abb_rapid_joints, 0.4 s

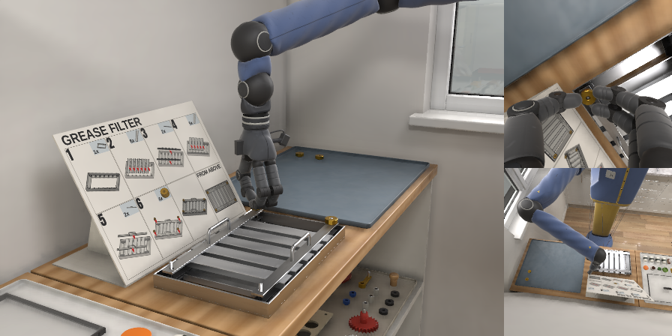R joints 86 24 -104 99 -75 -7 14, 728 -42 51, 0 0 -100, -87 49 -1, 15, tips 0 -21 159, 15 16 160, -15 17 160. Torso joints 849. Base. Camera 56 973 488, 54 -80 -28, -83 -56 -1
MoveAbsJ [85.7,24.0,-103.9,98.8,-75.3,-6.8,13.9], vmax, fine, tool0;
g_MoveTo 14.9;
Set_thumb [0.0,-20.9,159.4];
Set_index [15.2,16.4,160.4];
Set_middle [-15.2,16.6,160.5];
Set_torso [848.6];
Set_base [0.0,0.0,0.0];

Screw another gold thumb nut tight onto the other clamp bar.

MoveAbsJ [83.3,24.5,-99.7,98.4,-78.8,-8.7,58.9], vmax, fine, tool0;
g_MoveTo 0.0;
Set_thumb [0.0,-13.4,155.0];
Set_index [15.2,12.2,159.0];
Set_middle [-15.2,8.2,155.9];
Set_torso [844.6];
Set_base [0.1,0.0,0.0];
